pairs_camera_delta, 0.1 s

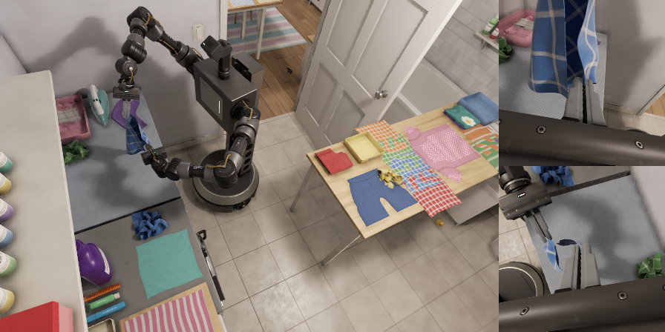R -576 -245 1324, -15 92 36, -90 2 -43, 2. L -518 -100 1447, -54 -52 66, 84 -34 41, 2. Base. Camera 2238, 9 -56 -83

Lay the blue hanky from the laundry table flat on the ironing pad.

R: position x=-3 y=-5 z=+3 rotation rx=+0.6 ry=+7.9 rz=+5.7 grip=+1 | L: position x=+4 y=+6 z=-12 rotation rx=-3.2 ry=-0.1 rz=-1.5 grip=+1 | base forward=+0 left=+0 turn_left=+0.0
